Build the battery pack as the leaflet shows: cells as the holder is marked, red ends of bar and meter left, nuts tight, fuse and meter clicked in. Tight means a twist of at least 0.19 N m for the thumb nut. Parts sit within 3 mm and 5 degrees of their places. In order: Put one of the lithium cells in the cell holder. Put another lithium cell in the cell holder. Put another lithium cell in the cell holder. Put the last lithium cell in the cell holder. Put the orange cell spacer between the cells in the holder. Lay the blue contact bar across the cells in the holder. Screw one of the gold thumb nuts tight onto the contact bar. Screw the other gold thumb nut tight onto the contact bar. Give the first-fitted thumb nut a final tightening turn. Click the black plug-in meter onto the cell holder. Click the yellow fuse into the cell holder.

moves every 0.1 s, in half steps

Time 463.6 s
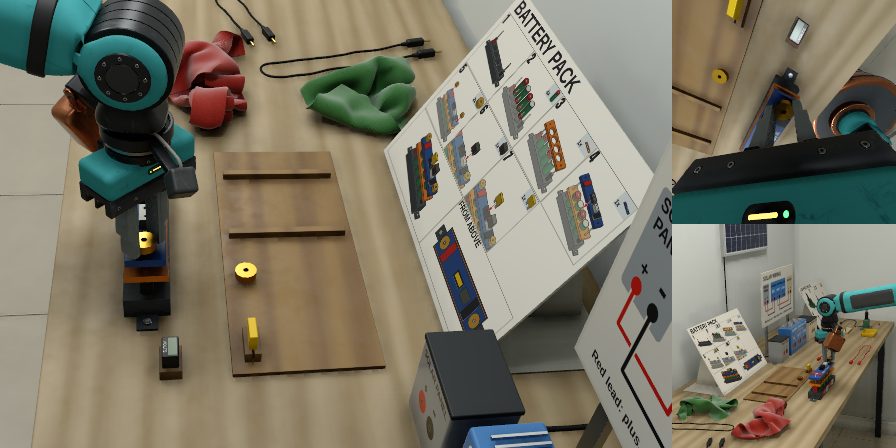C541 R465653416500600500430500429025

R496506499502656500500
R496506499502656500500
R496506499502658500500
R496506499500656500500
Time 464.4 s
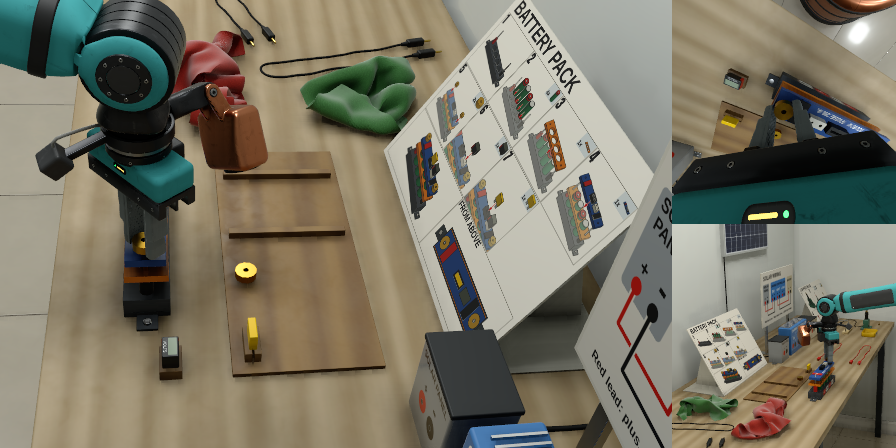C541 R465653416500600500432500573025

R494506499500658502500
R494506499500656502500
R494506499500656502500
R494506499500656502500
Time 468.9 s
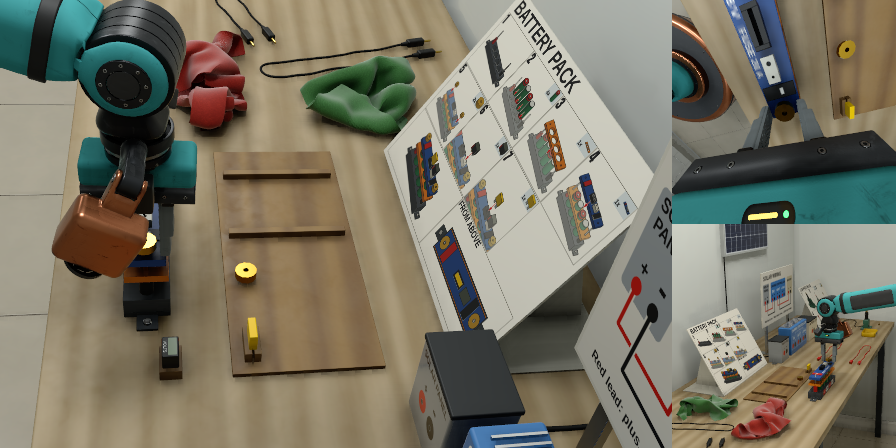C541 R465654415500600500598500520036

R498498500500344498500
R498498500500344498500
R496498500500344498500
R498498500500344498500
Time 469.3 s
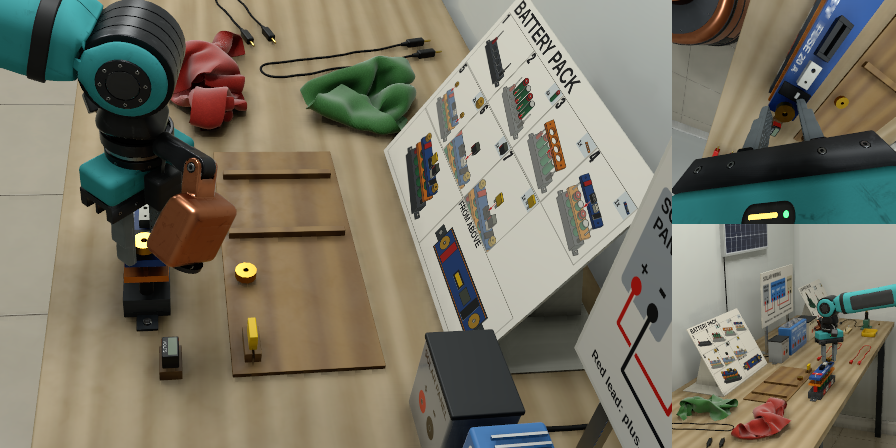C541 R465654415500600500561500579036

R498498500500344500500
R500498500500346500500
R498498500500346500500
R498498500500346500500
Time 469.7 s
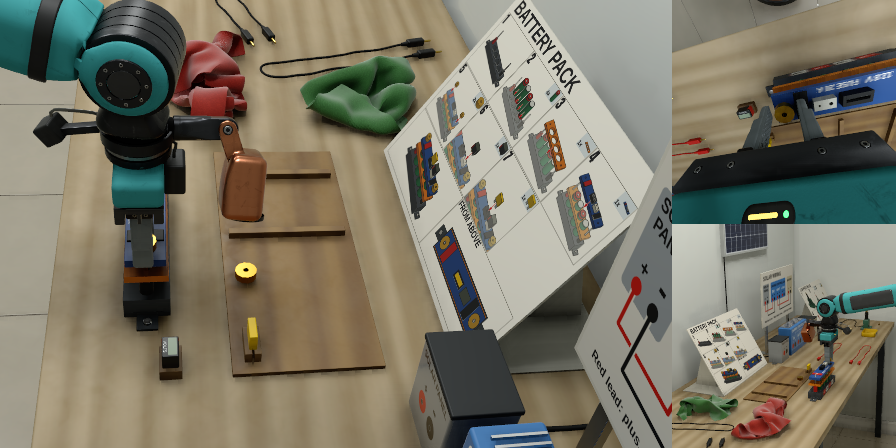C541 R465655415500600500484500599036

R498498500500344498500
R498498498500344500500
R498498498500344500500
R498498500500344500500
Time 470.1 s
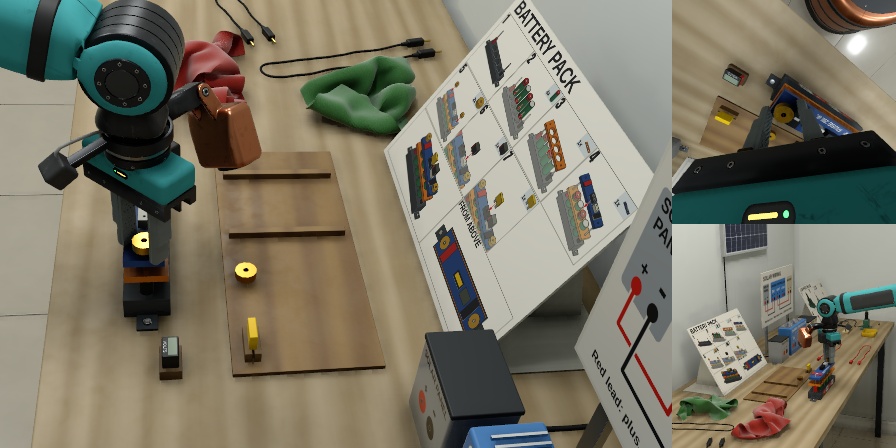C541 R465654415500600500412500548036

R498498500500350500500
R498496500500386500500
R498494500500430500464
hold
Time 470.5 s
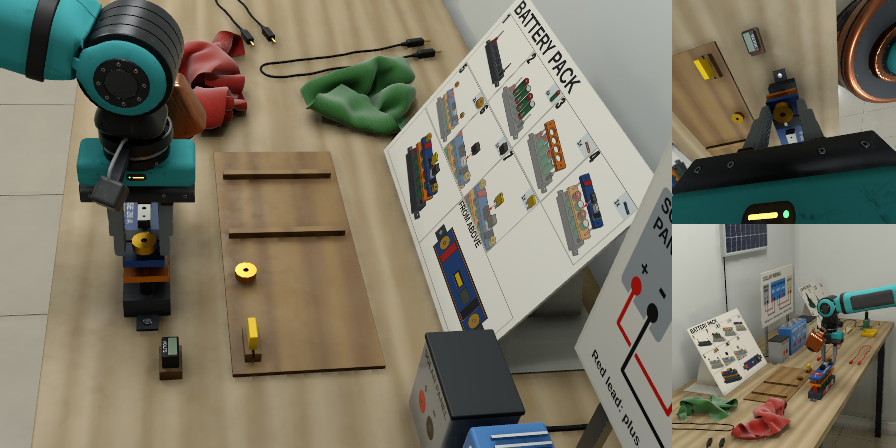C541 R465654415500600500401500487036

hold
hold
R496496500500504502500
R496496500500540502500
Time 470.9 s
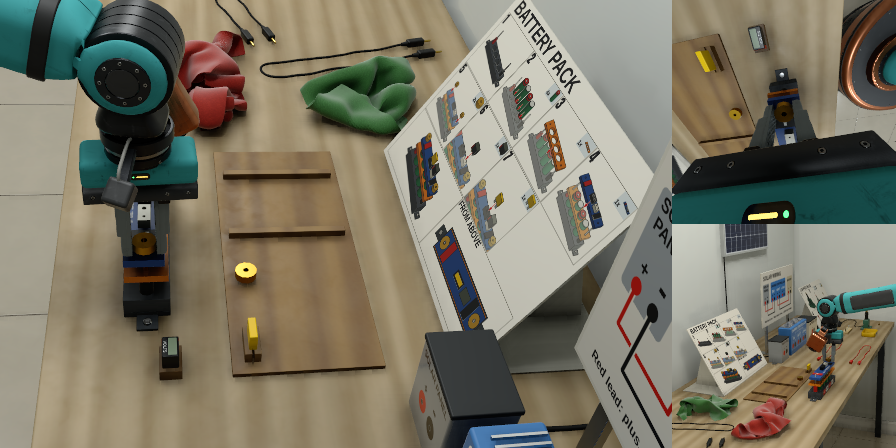C541 R465654415501600500402501479025

R496496500500586502500
R496496500502624500500
R496496500502646500500
R496496500502654500500
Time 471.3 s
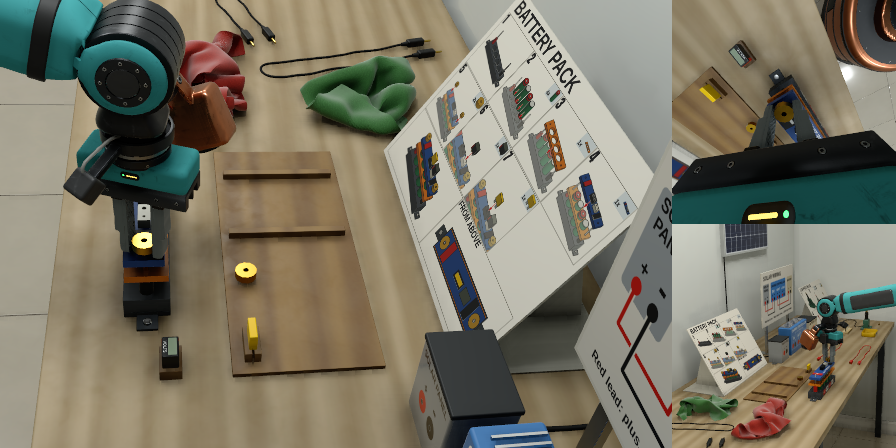C541 R465654415500600500404500529025

R494496501500656500500
R494496501500658502500
R494496501500658502500
R496496500500658502500
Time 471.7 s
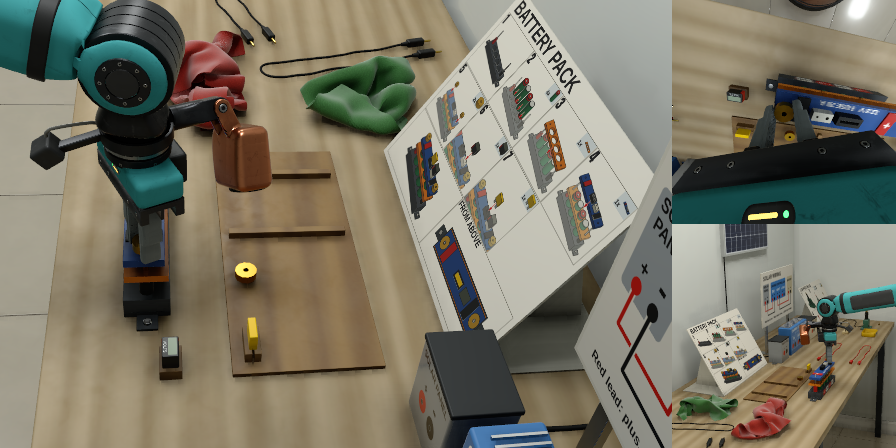C541 R465654415500600500455500589025

R496496500500658500500
R496496500502658500500
R496496499502658500500
R496496499502658500500
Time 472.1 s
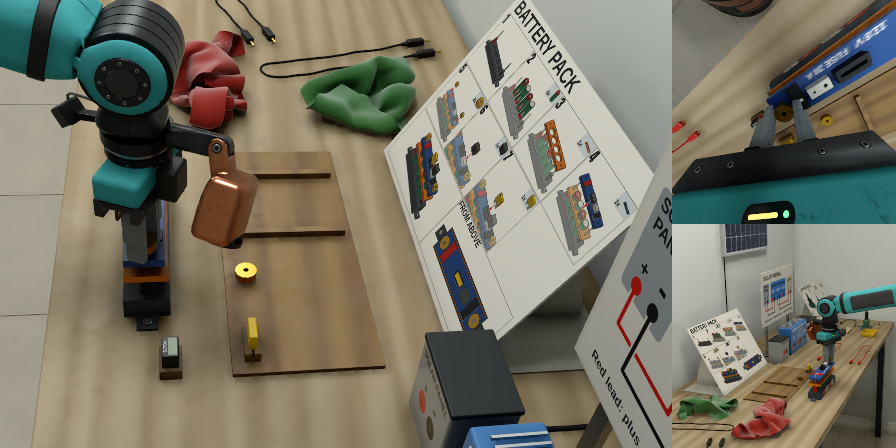C541 R465654416501600500534500594025

R496496499502658502500
R496496499502658502500
R496494499502658502500
R496494499500658502500
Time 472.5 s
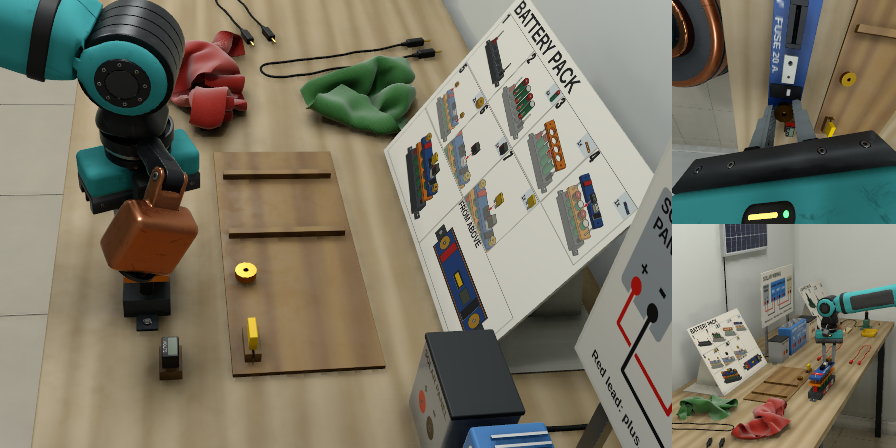C541 R465654416501600500592499540025

R496494499500660502500
R496494499500660502500
R496494499500658502500
R496494497500658502500
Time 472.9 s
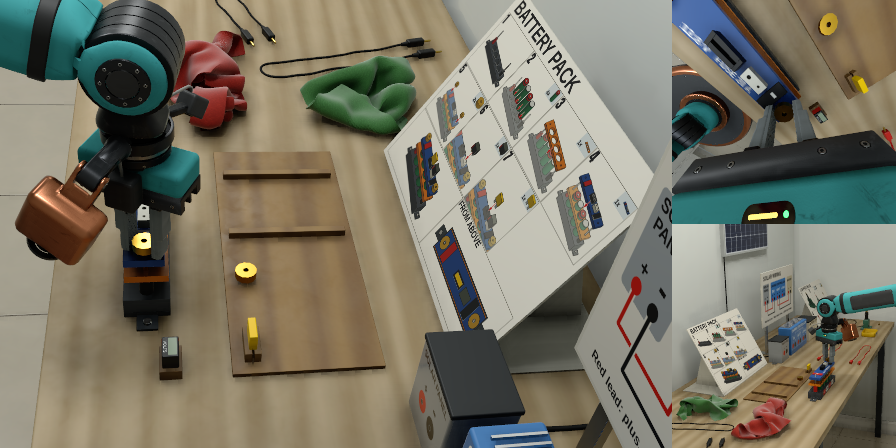C541 R465654416501600500592499460025

R496494499500658502500
R496494499500656502500
R496496499502622502500
R496494499502578502500
